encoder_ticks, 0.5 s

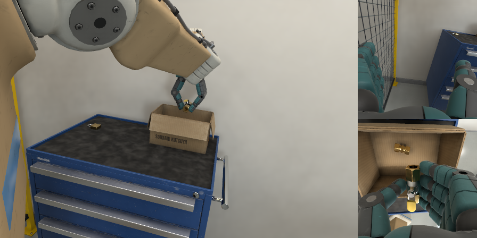R joints 40 66 46 46 -107 105, 462 -730 1149, -8 -4 -100, -70 -71 9, 25, tips 0 -36 183, 43 14 183, 14 14 183, -14 15 183, -43 14 183. L joints 4 34 65 131 -58 -7, 562 335 996, 70 -71 -7, -69 -70 18, 156, tips 0 97 180, 43 -93 183, 14 -93 183, -14 -93 183, -43 -93 183. Torso joints 680. Camera -247 -195 1381, 78 -54 -32, -53 -84 11
2498,2797,2576,2574,826,3244,25,0,-36,183,43,14,183,14,14,183,-14,15,183,-43,14,183,2095,2435,2793,3541,1383,1973,156,0,97,180,43,-93,183,14,-93,183,-14,-93,183,-43,-93,183,680

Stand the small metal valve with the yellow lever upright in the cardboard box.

2448,2806,2538,2656,905,3223,10,0,-18,178,43,6,179,14,6,179,-14,6,179,-43,6,179,2097,2434,2789,3540,1382,1973,156,0,97,180,43,-93,183,14,-93,183,-14,-93,183,-43,-93,183,680
